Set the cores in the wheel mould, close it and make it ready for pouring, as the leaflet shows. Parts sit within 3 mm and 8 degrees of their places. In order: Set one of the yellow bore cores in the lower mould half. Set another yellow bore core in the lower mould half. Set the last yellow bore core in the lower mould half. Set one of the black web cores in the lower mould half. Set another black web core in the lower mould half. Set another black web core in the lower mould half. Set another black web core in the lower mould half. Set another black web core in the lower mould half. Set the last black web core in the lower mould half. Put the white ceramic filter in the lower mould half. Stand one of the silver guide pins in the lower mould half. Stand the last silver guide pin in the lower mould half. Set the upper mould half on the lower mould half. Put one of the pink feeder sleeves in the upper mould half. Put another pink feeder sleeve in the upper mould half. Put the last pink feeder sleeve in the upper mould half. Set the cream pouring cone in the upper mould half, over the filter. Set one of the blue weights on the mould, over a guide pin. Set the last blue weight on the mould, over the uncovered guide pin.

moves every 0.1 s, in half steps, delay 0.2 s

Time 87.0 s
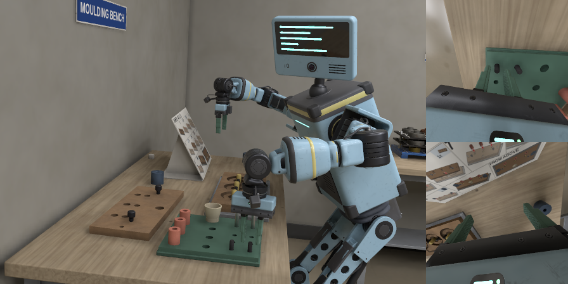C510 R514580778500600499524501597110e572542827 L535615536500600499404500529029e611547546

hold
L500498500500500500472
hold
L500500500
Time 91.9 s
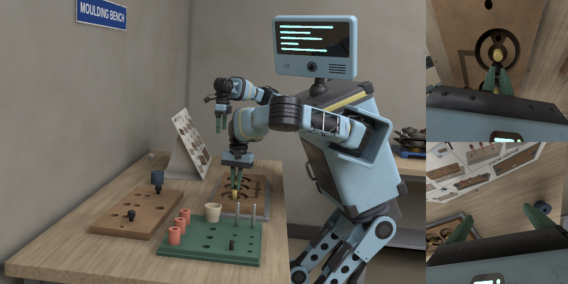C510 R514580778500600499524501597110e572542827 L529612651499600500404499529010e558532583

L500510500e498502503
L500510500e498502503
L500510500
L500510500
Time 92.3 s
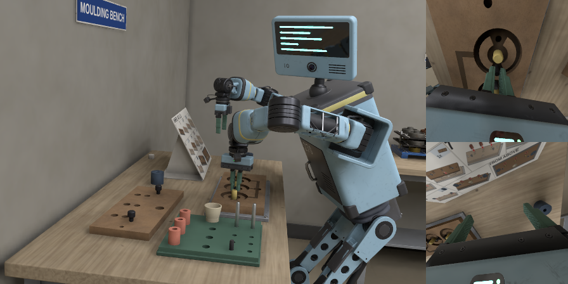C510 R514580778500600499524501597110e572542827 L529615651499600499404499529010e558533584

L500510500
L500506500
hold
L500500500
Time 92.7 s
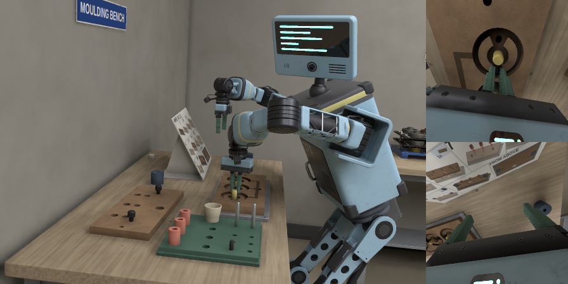C510 R514580778500600499524501597110e572542827 L529617651499600500404499529010e557533584

hold
hold
L500500500500500500514
L500500500500500500511
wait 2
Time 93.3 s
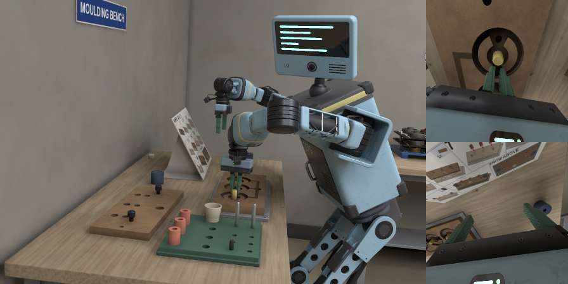C510 R514580778500600499524501597110e572542827 L529617651499600500404499529017e557534584

L500494500
L500484500
L498468496
L494454488
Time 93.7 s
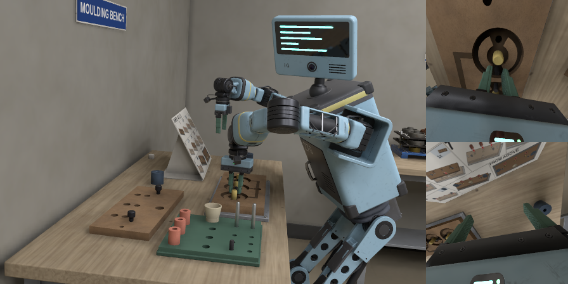C510 R514580778500600499524501597110e572542827 L529616651499600500404499529021e557533584

L486450469500500500507
L471456442
L461470420e534496458
L455486410e534502458
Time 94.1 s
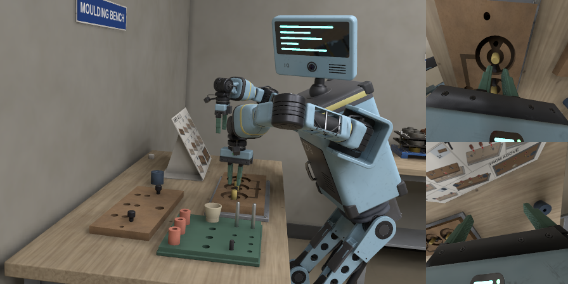C510 R514580779500600499524501597110e572542827 L527607646499600499404499529028e561530581

L455496405e533508460
L459500403e532514462
L464500402e532512464
L469502398e529514469
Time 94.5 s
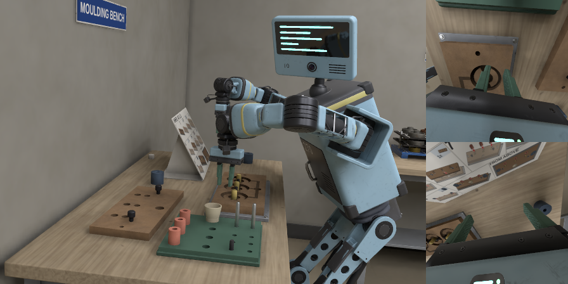C510 R514580778500600499524501597110e572542827 L517604626499600499404499529028e568530572

L475500398500500500500e532514469
L482500398e533512470
L489500396e535510471
L495500395
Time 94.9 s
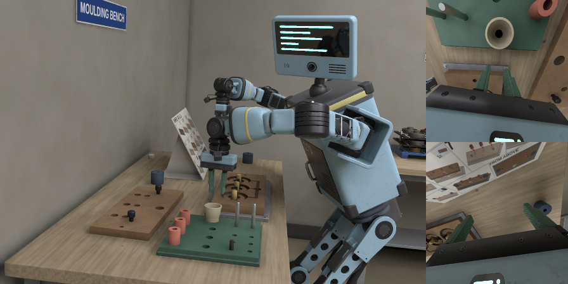C510 R514580778500600499524501597110e572542827 L511604604500600500404500529028e575533565

L500500394
L507500395
L513500397
L519500399e539504479
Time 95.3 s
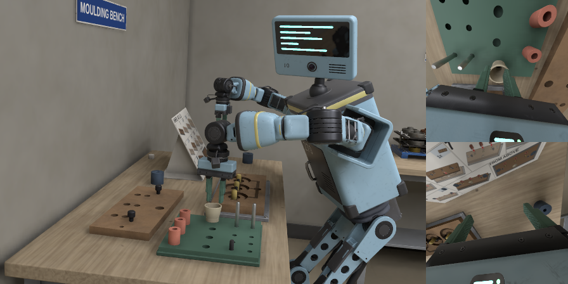C510 R514580778500600499524501597110e572542827 L510604581500600500404500529028e582536558

L527500399
L532500399
L535504401
L535510406
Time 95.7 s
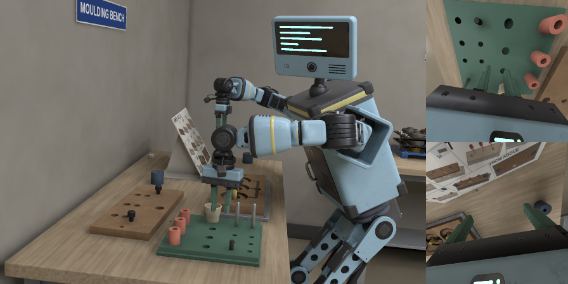C510 R514580779500600499524501597110e572542827 L516604556500600499404500529028e593539552

L530516422
L521526443
L511532466
L505530486
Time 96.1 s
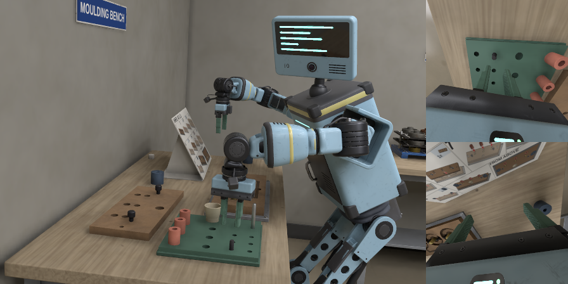C510 R514580778500600499524501597110e572542827 L522606540500600499404500529028e598542550

L501520498
L500510500
hold
hold
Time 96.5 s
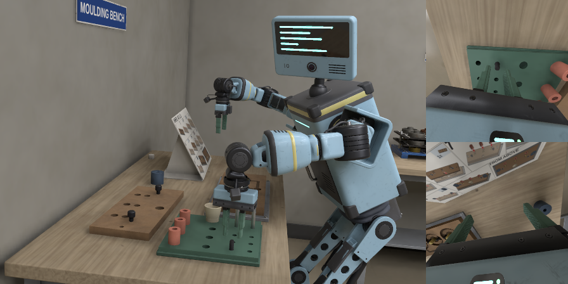C510 R514580778500600499524501597110e572542827 L523612537500600499404500529028e599544549

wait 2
L499510502
L499520502
L500526500
L498524499e493498502
L500516500e496496502
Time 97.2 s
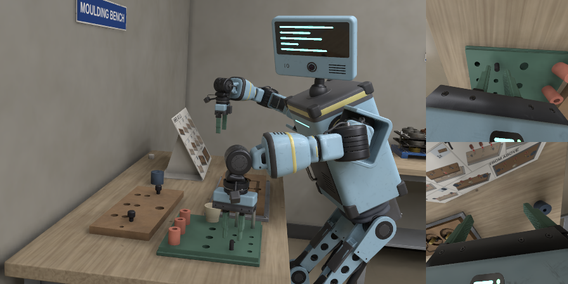C510 R514580778500600499524501597110e572542827 L523614537500600499404500529028e598545549

hold
hold
L500500500
L500500500500500500472
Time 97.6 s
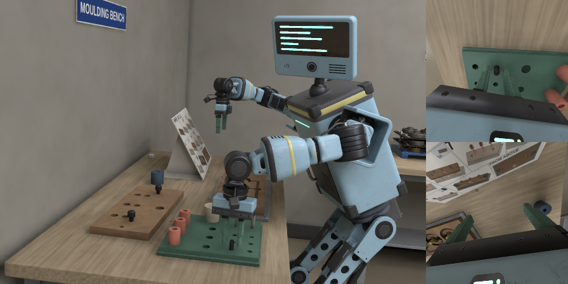C510 R514580778500600499524501597110e572542827 L523617537500600499404500529028e597545550

hold
hold
hold
hold
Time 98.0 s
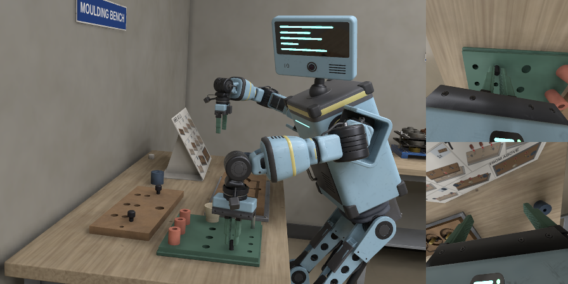C510 R514580778500600499524501597110e572542827 L523617537500600499404500529011e597545550

hold
L500488500
L500474500
L499456502
L497442508
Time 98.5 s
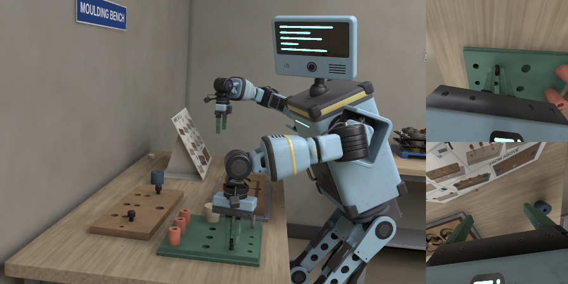C510 R514580778500600499524501597110e572542827 L523616537500600499404500529011e598545550

L493428525
L489424547
L485442572
L482468592
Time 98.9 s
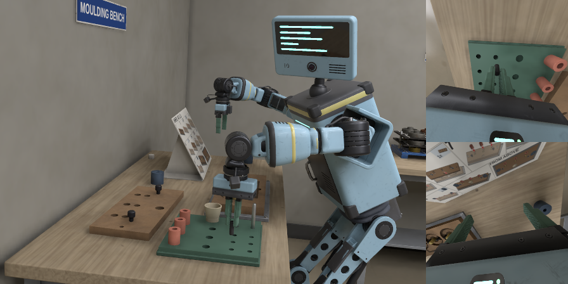C510 R514580778500600499524501597110e572542827 L522602541500600499404500529011e599541549

L481488601501500498500e475480513
L481496607
L486498607
L492502610
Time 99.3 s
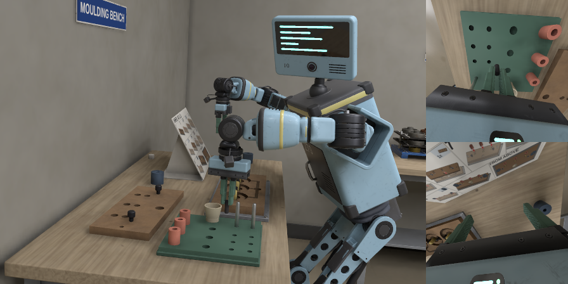C510 R514580778500600499524501597110e572542827 L518596561500600499404500529011e596537551

L497500609e467482520
L501500607
L506498608
L511500607
